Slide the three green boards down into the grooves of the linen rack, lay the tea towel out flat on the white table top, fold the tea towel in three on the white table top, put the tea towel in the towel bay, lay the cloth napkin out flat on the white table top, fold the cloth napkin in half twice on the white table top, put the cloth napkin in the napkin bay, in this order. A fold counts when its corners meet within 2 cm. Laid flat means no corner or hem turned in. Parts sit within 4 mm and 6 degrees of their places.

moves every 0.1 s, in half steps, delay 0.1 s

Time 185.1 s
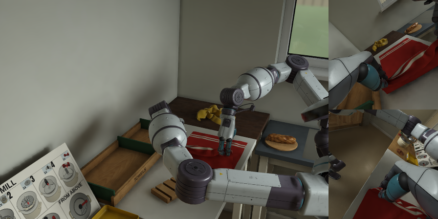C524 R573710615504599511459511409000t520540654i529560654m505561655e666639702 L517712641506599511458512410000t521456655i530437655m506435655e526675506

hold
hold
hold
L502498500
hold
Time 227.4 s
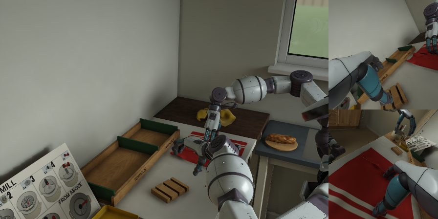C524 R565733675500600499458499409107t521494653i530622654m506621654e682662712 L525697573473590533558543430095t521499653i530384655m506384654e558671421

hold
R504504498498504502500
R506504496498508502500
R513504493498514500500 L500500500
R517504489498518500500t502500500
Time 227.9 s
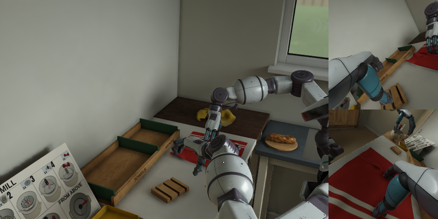C524 R565733675499600499455498411107t520494653i530622654m506621654e683662712 L525697573473590533558543430095t522499653i530384655m506384654e557670421

R523504484498524500500t503501500
R525504482498528502500
R525504480498528502500t503501501
R524502478498528500500t503501501e546504501
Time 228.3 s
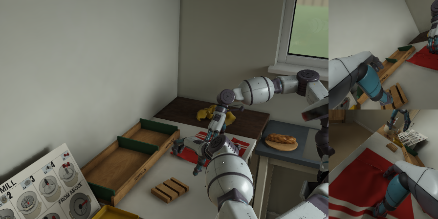C524 R570733672499600499441498420108t520493653i530622654m506622654e691661713 L525697573473590533558543430095t521499653i530384655m506384654e558671421

R522502475498528500500
R522504475498530500500t503502501
R520502473498530502500t503502501
R520504473498528502500
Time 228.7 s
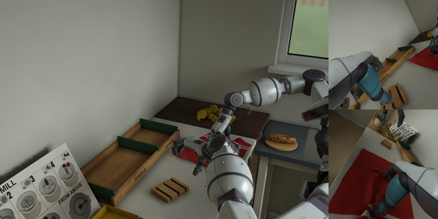C524 R574733666499600499424499435108t521493653i530622654m506621654e700660712 L525697573473590533558543430095t521499653i530384655m506384654e558671421

R518504471498528502500t503502500
R516504471500528502500
R514504469500530502500t503502500
R514504469498530502500
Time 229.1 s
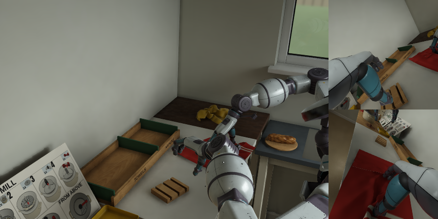C524 R578733661499600500413499451107t522494653i530622654m506621654e705657712 L525697573473590533558543430095t521499653i530384655m506384654e558671421

R512504469498528502500
R510502473498526502500
R505502480498518502500t501501500
hold
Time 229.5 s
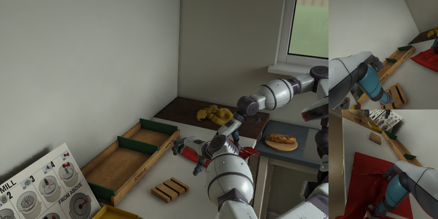C524 R580733656498600499406498466106t522495653i530622654m506621654e707655711 L525697573473590533558543430095t521499653i530384655m506384654e558671421

R500504498
Rt501501501
hold
Rt500501501
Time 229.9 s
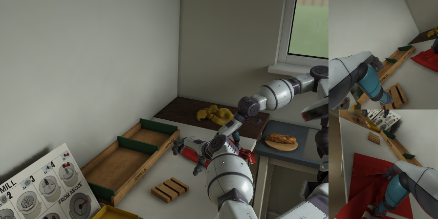C524 R579733655498600499406498467106t522495653i530622654m506621654e707655711 L525697573473590533558543430095t521499653i530384655m506384654e558671421

hold
hold
hold
Rt500500499
hold
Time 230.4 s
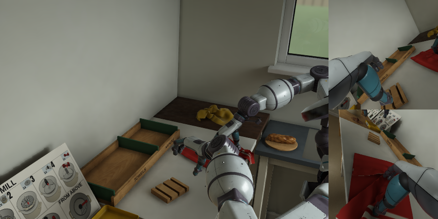C524 R579733655498600499406498467106t522495654i530622654m506621654e706655711 L525697573473590533558543430095t521499653i530384655m506384654e558671421

Rt500499499
hold
hold
R502492500t500506500i500496500m500496500
R502476502500500500500i500494500m500494500
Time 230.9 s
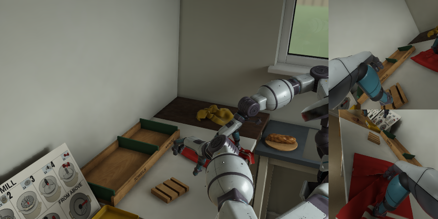C524 R579733655498600499406498467107t522494653i530622654m506621654e706655711 L525697573473590533558543430095t521499653i530384655m506384654e558671421

R500456502500498500500i500498500m500499500
R495442508500496500500t500509501i500495501m500497500e508492497
R488450529500492500500t499500500i500499500m500499500 Le502492500
R480468553500490500500
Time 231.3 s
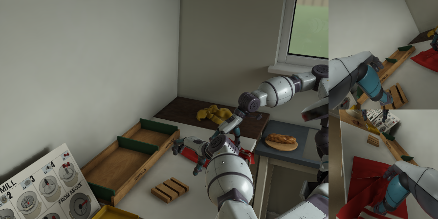C524 R579725656498600499406498466095t522502653i529616655m506618654e708653710 L525697573473590533558543430095t521499653i530384655m506384654e558671421

R473482568500490500500
R473492570500490500500
R476496565500492500500
R478498555
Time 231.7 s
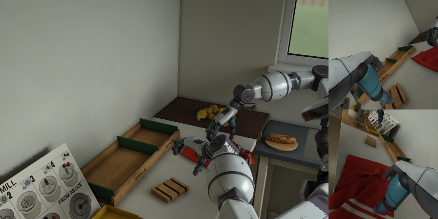C524 R575721668498600499409498459095t521501653i530616655m506616654e707654711 L525697573473590533558543430095t522499653i530384655m506384654e558670421

R483498539500498500500
R490500527500498500500
R495500516
hold
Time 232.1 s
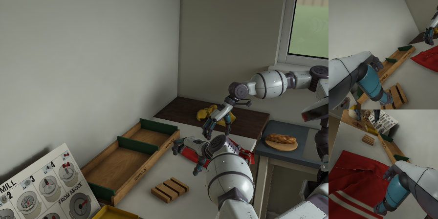C524 R571720677498600498410498456095t521500653i530616655m506616654e705655711 L525697573473590533558543430095t521499653i530384655m506384654e558670421

hold
hold
hold
R498500502 B499500500
R494500502 B498500500
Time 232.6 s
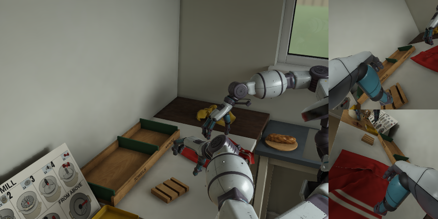C524 R571720677498600499410498456095t521500653i530616655m506616654e705655711 L525697573473590533558543430095t521499653i530384655m506384654e558670421

R492500503 B496500500
R492500503 B495500500
R490500505 B493500500
R487500507 B492500500
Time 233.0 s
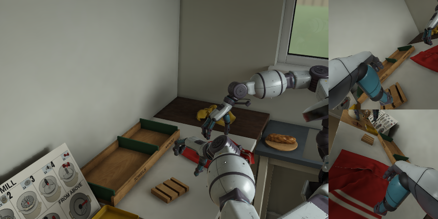C524 R571720677498600499410498456095t521500653i530616655m506616654e705655710 L526697572473590533558543430095t521499653i530384655m506384654e559670420

R485500509 B491500500
R483500511 B490500500
R479500511 B489500500
R477500510 B488500500
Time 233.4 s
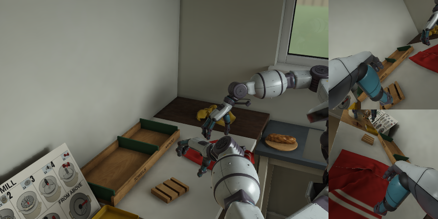C524 R571720678498600499410498456095t521500653i530616655m506616654e705654709 L530697570473590533558543430095t522499653i530384655m506384654e562670419

R477498512 B487500500
R477500514 B486500500
R475500516 B485500500
R473500514 B484500500
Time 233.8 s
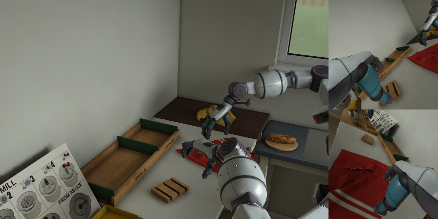C524 R571720678498600499410498456095t521500653i530616655m506616654e705653705 L535697567473590533558543430095t521499653i530384655m506384654e568670415

R471500516 B484500500
R471500516e472504500 B483500500
R471500516 B483500500
R469500518 B482500500
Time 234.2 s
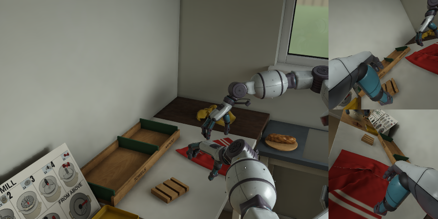C524 R570720677498600499410498456095t521500653i530616655m506616654e705653703 L540697564473590533558543430095t521499653i530384655m506384654e572670413

R469498518 B482500500
R469500518 B481500500
R469500518 B482500500
R469500516 B482500500
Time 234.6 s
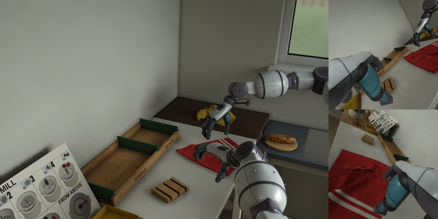C524 R571720678498600499410498456095t521500653i530616655m506616654e705653698 L548697560473590533558543430095t521499653i530384655m506384654e580670409

R467500518 B482500500
R469502520 B482500500
R469500516 B482500500
R471500516 B483500500
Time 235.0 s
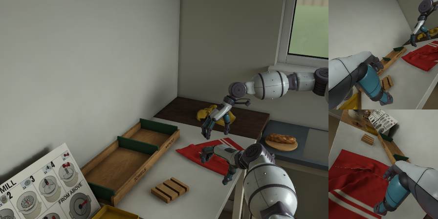C524 R571720678498600499410498456095t521500653i530616655m506616654e705653694 L554697557473590533558543430095t521499653i530384655m506384654e587670405

R471500516 B483500500
R471500516 B484500500
R473502514 B485500500
R475500514 B486500500
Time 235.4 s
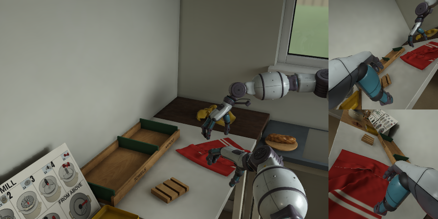C524 R571720677498600499410498456095t521500653i530616655m506616654e705653690 L559697554473590533558543430095t522499653i530384655m506384654e591670403

R477500514 B486500500
R477500512 B487500500
R479500511 B488500500
R481500509 B489500500
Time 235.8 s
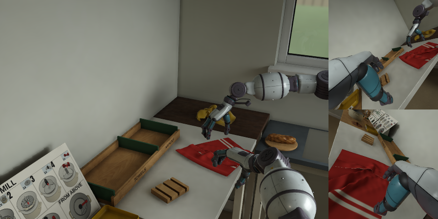C524 R571720677498600499410498456095t521500653i530616655m506616654e705654687 L564697552473590533558543430095t522499653i530384655m506384654e596670400

R483502509 B490500500
R485500509 B492500500
R487500507 B493500500
R490500505 B494500500
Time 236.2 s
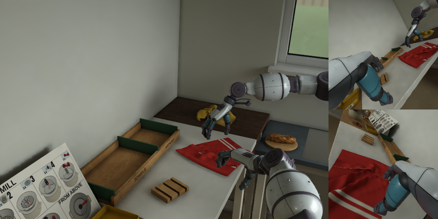C524 R571720677498600499410498456095t521500653i530616654m506616654e705655684 L567697550473590533558543430095t521499653i530384655m506384654e600670398

R492502505 B495500500
hold
R498502502 B498500500
R498502502
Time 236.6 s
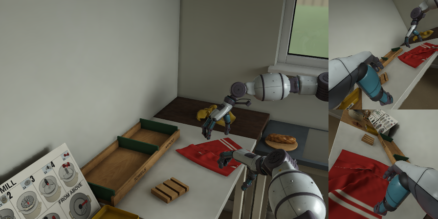C524 R571720677498600499410498456095t521500653i530616655m506616654e705655683 L569697549473590533558543430095t522499653i530384655m506384654e601670397

hold
R500498500
hold
hold
R498500504500502502500 L503502512
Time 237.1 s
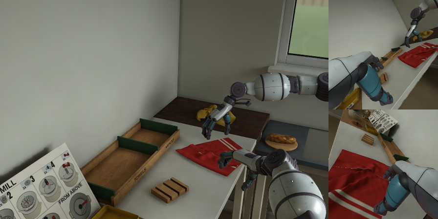C524 R571720677498600499410498456095t521500653i530616655m506616654e705655682 L569697549473590533558543430095t521499653i530384655m506384654e602670397

R495502510498506506500 L506504528
R491508517495510510500 L509506551498500498500
R491518521495514514500 L512508565496500498500
R491524517495516516500 L515508577496498498500e446466583
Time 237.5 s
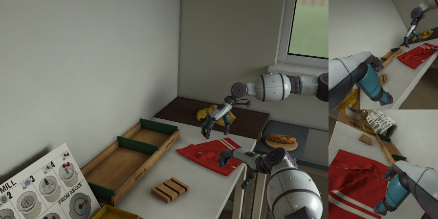C524 R569721679493600497408493461095t521500653i530616654m506616654e707657684 L570698556474591533558542430095t522499653i530384655m506384654e595667406

R495530514495516516500 L517510581496498498500
R499530508495512512500 L517510581496498498500
R502530504498508506500 L519510579496500496500
R500526500 L517512579496500496500e460478594
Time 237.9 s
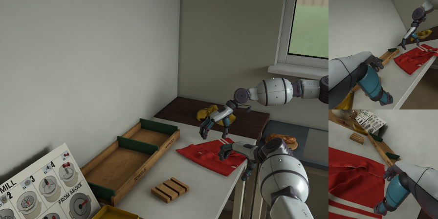C524 R568726682485599495406484470095t521500653i530616654m506616654e711660685 L573700570475592530559539430095t522499653i530384655m506384654e587662420

R500520500 L517514579496500498500
R500512498500500502500 L519514579496500498500e467482596
R500510502 L521516580
R494504504 L519512581498498498500e477482597
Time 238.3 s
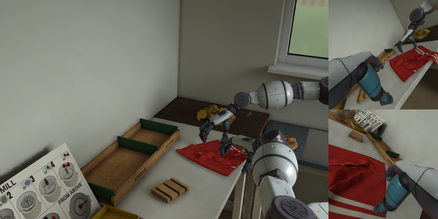C524 R568730682484599495406483472095t521500653i530616654m506616654e711661686 L576703586477594527561535429095t522499653i530384655m506384654e579659439

R485506507 L517516581496498498500
R477504514500502500500 L517516581496500498500
R468504522500504500500 L517514581496500498500e488492593
R462504524500504502500t500502501 L517516579498498498500
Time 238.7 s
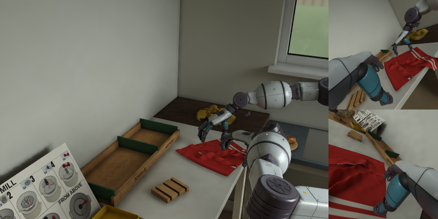C524 R565730684484599495405483473097t522499653i530616654m506616654e707662685 L580706604479595524562532428095t521499653i530384655m506384654e573656463

R460504523500504502500 L517516577498498498500e496496592
R462504524500506502500 L517522577496498498500
R460504523 L517518579496498498500e502498590
R458504525502504502500t499503500 L517518579498498498500
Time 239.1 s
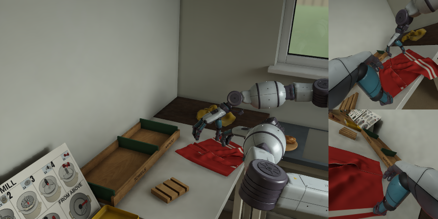C524 R558730688484599495404483475097t522499653i530616654m506616654e701664683 L583709618481596521563529428095t521499653i530384655m506384654e573655477

R460504525502504502500 L517518579498498498500e508500587
R460504523502506502500t498503500 L517518577498498496500
R462504526 L515518577498498498500
R464504524500504502500 L513520569498498498500e513506573
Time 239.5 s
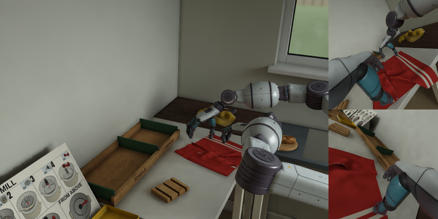C524 R551730693484599496404484478095t522500653i530616654m506616654e693666680 L586713634483597519565525428095t522499653i530384655m506384654e574656496

R469504520500504502500 L512520561498500498500
R477504514 L511512545498500498500
R483504509502502502500 L506510530
Rt499501500
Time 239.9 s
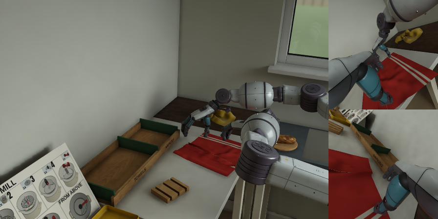C524 R544730697484599496403484481095t521501653i530616654m506616654e684668677 L589716647485597516566522428095t522499653i530384655m506384654e577657510

R496504502 L500502506
hold
hold
L500502500
hold
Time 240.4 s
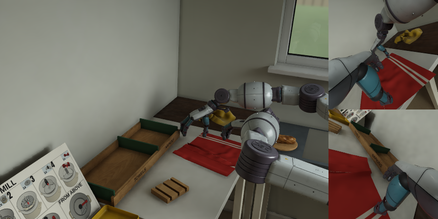C524 R543730697484599497403484481095t521501653i530616654m506616654e684668676 L589717648485597517566523428095t522499653i530384655m506384654e577658511

Rt500501500
L500502502
hold
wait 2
R498504500500500500500 L505508510500498500500t500499500i500502500m500502500
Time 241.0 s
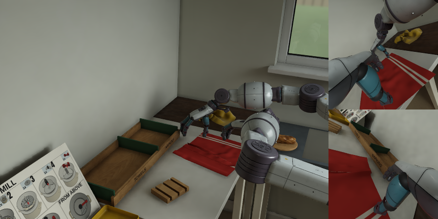C524 R543730697484599497403484481095t521501653i530616654m506616654e684668676 L589717648485597517566523428095t522499653i530384655m506384654e577658511

R496504500500500498500t500500501 L513516521500496500500t500495500i500505500m500505500
R494504500500500496500 L526526538502494502500t500492500i500508500m500508500e515508549
R496506500500500494500 L533530552502492502500t500495500i500505500m500505500
R498506500500500494500t500501500 L540530563502492502500t500496500i500505500m500505500e531510580
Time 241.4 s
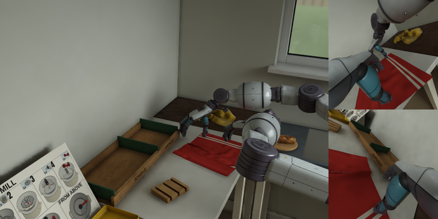C524 R543731697487599497403487482096t521500654i530616654m506616654e682668675 L594721655483597517569524431081t522493653i530391655m506391654e579660520

R498506502502500494500 L539526571502492502500t500496500i500504500m500504500
R498506500502500494500 L531520576502492502500
R498506500 L521520576500494500500t500497500i500502500m500501500e539518579
R498504500500500498500 L510520559500496500500t499500500
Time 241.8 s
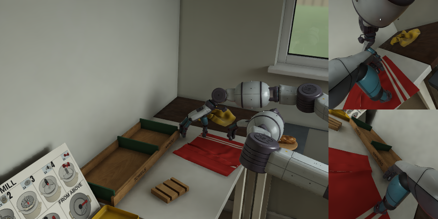C524 R543731697491600498402491481095t521501654i530616654m506616654e679667673 L600726670482597516572524435074t522489653i530395655m506395654e586663536

L504522536t500499500i500501500m500501500
Rt501500499 L501522514502498502500
L498518504
L500512500
